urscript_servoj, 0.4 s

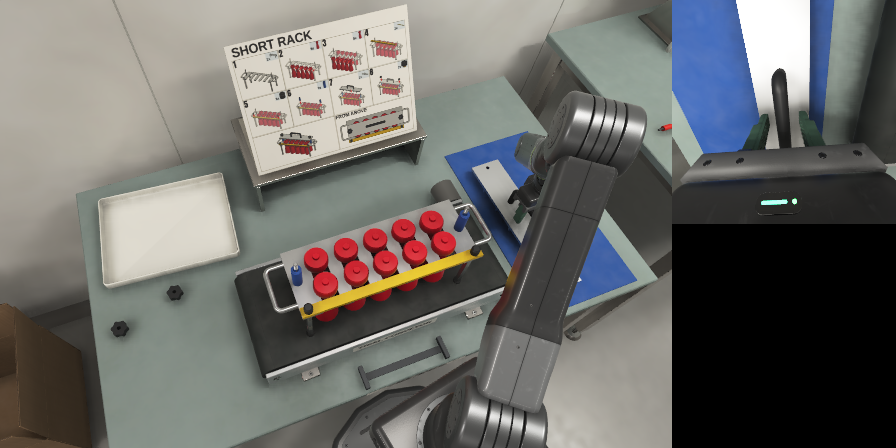R joints 49 61 74 0 45 -40, 387 -476 65, 0 0 -100, 15 99 0, 42. Torso joints 467. Base. Camera 96 255 1082, 43 -26 -87, -50 -86 1
servoj([0.8549, 1.0645, 1.2906, -0.0005, 0.7845, -0.7045])
rq_move(157)
set_torso([0.467])
set_base([0.000, 0.000, 0.0000])

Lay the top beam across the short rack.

servoj([0.8558, 1.0657, 1.2871, -0.0006, 0.7896, -0.7055])
rq_move(255)
set_base([0.000, 0.000, -0.0001])
